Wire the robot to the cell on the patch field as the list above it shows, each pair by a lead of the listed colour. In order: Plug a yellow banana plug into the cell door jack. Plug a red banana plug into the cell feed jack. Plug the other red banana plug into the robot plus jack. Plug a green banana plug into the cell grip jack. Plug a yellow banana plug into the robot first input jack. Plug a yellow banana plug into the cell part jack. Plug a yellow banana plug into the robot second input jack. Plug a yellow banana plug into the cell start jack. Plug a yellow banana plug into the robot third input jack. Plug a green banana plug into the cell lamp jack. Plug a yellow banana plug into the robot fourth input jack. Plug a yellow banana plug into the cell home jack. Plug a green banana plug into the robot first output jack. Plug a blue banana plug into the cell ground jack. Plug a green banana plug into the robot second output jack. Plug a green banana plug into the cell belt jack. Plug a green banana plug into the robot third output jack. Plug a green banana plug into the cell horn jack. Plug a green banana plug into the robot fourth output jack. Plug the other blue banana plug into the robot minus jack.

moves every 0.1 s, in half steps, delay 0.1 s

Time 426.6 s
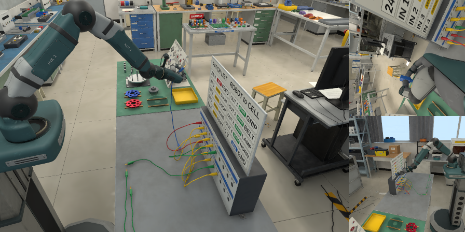C536 R509618520538494593563575479002t518534606i518557608m507545563e420539436

R491380462519510505500
R486406429516512504500
R478446402510512501500t501505498
R475480393504512501500t501506497i502493496
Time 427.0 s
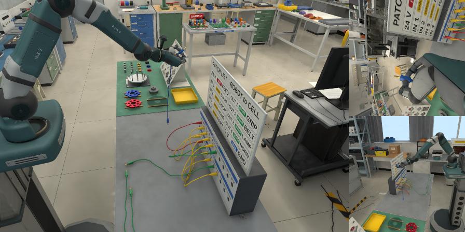C536 R507595510545484588559579484002t518534606i518557608m507545563e410527424

R482500429502508500500t501507497
R494504471t501508496i502491495
Rt501509496
Rt501506497i500494496
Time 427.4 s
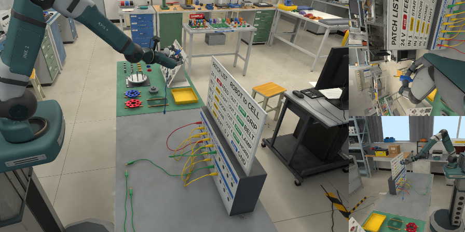C536 R504594498549483586559579482002t518534606i520557608m507545563e407524420

Rt500504498i499495497
hold
hold
R500500498
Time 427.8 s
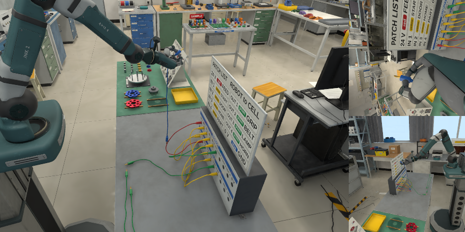C536 R504594498549483586559579482002t518534606i518557608m507545563e407524420

hold
R500498498
hold
hold
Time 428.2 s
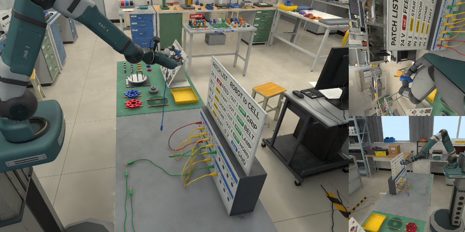C536 R504594498549483586559579482002t518534606i518558608m507545563e407524420

R489504454500506500500
R479506406500512500500
R473502379500516500500
R474500377500516500500t501506498i501494497
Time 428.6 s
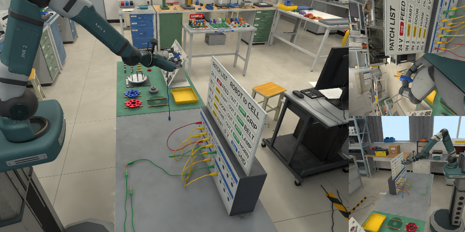C536 R502595486553483583557579479002t518534606i518558608m507545563e402521413

R475504381500518502500t501507497i501493496
R477510383499520504500t501508497i502492496
R478520392502520512500t501509496i502491495
R478530404503520521500t501510495i502490494
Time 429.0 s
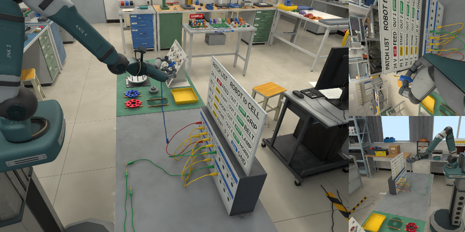C536 R497596462563485576553580472002t518534606i519558608m507545563e394517405

R479540422504520529500i502489494
R481546437505520533500
R485550439507522535500
R489548436507524533500
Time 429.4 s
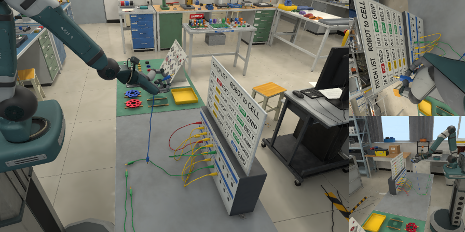C536 R493605447575496566532590469002t518535606i521557608m507545563e389516401

R497540423506526529500
R505530410505528523500
R509524396504530517500
R510520390502530512500
